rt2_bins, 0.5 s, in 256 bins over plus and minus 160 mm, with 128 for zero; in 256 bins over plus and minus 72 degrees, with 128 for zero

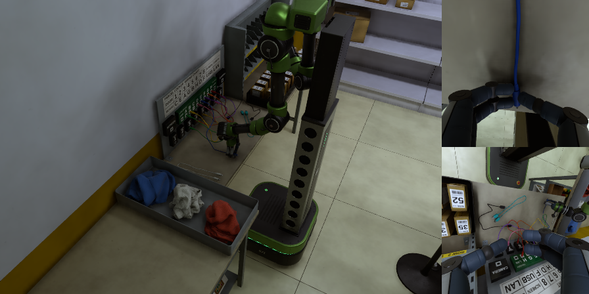R 299 -322 367, 11 46 -88, -24 87 43, 22, tips 0 -20 130, 12 18 131, -12 19 130. L 281 147 9, -17 3 -98, 0 -100 -3, 4, tips 0 12 127, 12 -11 129, -12 -8 130. Base. Camera -401 1574 1490, 36 -65 -67, -88 -48 1

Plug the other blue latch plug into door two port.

0 128 128 128 128 128 128 211 128 128 128 128 128 128 128 128 128 138 138 171 134 113 112 255 128 128 128 128 128 128 128 128 128 128 128 128
